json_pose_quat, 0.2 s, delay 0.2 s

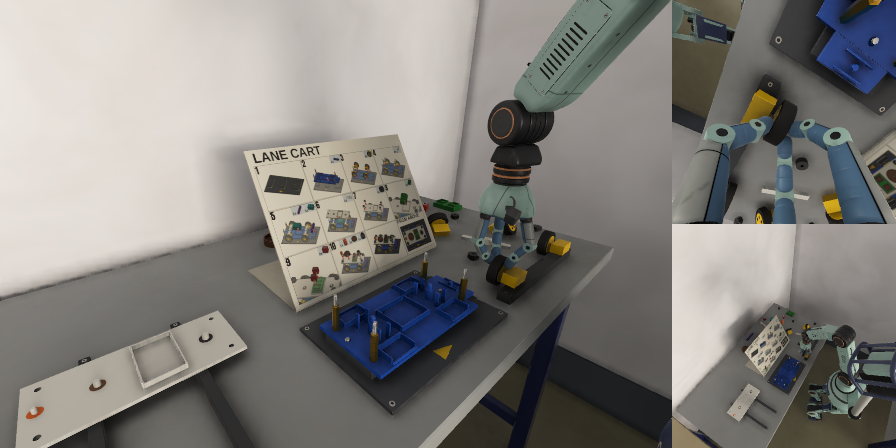R 277 -226 65, -2 0 -100, 93 -38 -2, 15, tips 0 -22 147, 10 7 144, -10 7 144. Base. Camera 282 426 360, 44 -82 -37, -88 -47 0
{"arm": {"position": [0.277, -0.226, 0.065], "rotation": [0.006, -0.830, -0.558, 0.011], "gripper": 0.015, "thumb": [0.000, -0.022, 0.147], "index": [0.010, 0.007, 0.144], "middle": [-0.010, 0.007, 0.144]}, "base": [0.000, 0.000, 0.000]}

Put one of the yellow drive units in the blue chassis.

{"arm": {"position": [0.313, -0.189, 0.125], "rotation": [0.009, -0.829, -0.558, 0.013], "gripper": 0.000, "thumb": [0.000, -0.009, 0.141], "index": [0.008, -0.002, 0.141], "middle": [-0.009, 0.000, 0.142]}}
